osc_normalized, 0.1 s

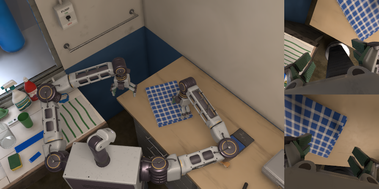R 504 -337 96, -5 17 -98, -87 -49 -4, 112. L 508 -10 226, 0 0 -100, 0 -100 0, 112. Camera -521 -360 1552, 61 15 -78, 13 -99 -8

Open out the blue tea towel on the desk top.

[0.007, 0.039, 0.008, -0.029, -0.004, -0.018, -1.00, 0.000, 0.000, 0.000, 0.000, 0.000, 0.000, -1.00]
